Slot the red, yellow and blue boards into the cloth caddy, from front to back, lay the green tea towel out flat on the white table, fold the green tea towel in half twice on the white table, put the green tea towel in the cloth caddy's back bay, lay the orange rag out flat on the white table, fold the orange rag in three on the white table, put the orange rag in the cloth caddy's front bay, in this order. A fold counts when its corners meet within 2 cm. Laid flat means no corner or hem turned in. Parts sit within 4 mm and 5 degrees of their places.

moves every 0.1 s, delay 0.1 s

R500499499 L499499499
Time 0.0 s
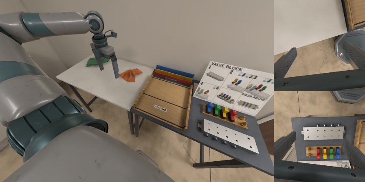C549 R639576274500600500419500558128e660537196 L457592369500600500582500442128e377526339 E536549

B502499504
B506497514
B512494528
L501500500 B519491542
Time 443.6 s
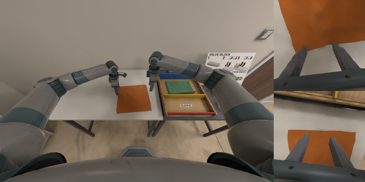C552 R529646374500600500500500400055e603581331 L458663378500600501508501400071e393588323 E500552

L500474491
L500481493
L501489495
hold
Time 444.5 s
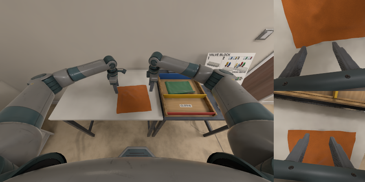C552 R529646374500600500500500400055e603581331 L459654375500600500508500400071e391583324 E500552

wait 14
R500500499500500500503 L500500499500500500482
R499502499 L501501499
R498505500500499500495 L501503499
R496508502500498500500 L502505499
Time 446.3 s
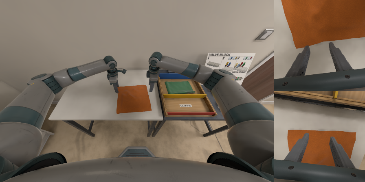C552 R529647374500600500500500400058e603581331 L459654375500600500508500400053e391583324 E500552

R495512504 L502508499
R494516505500497500500 L502511498
R492521506500497500500 L502513499500499500500
R491526507500496500500 L502515499
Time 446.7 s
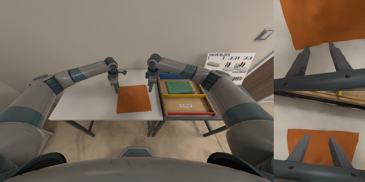C552 R528651375500600500503500400053e601583331 L459657375500600500508500400053e391585324 E500552

R490530508500496501500 L502517499
R490532509500495500500 L503519499500499500500
R491531510500495500500 L503520499
R492529510501496500500 L504520499501498500500
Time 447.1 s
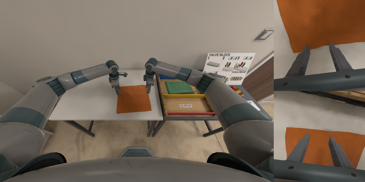C552 R524661378500600499507499400053e596587331 L460663375500600500510500400053e393587323 E500552

R494526508501497500500 L503520498
R496523505 L503519498
R497519502 L501516499500500500500
R499516501 L500514499
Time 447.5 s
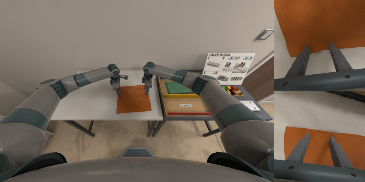C552 R522669381500600499511499401053e591591331 L461669375500600500511500401053e394591322 E500552

R501512500 L500511498
R501508499 L500508498
hold
hold
